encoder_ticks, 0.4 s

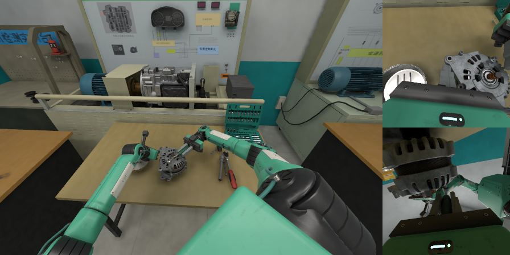R joints 31 49 -37 58 -35 101 76, 549 -377 147, -14 99 -2, -99 -14 4, 22. L joints 51 -16 -56 48 -133 49 -20, 675 -297 108, 28 -64 -71, -92 -40 0, 0. Torso joints 681. Camera 118 -61 735, 59 -52 -62, -67 -75 0
2401,2602,1630,2712,1644,3193,2908,22,2633,1861,1411,2592,538,2603,1815,0,681

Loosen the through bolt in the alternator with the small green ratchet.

2449,2563,1607,2654,1622,3261,2891,0,2635,1847,1413,2574,547,2592,1804,0,681
